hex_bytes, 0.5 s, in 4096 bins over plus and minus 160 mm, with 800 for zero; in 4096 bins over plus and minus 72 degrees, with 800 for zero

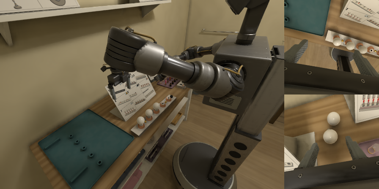R 68 623 1091, -59 65 49, 64 1 77, 66. L -143 399 586, 0 100 0, 58 0 82, 110. Base. Camera 722, -4 59 81, 100 7 0

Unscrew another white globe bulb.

79A841617776731891673800800800800800800000800800800
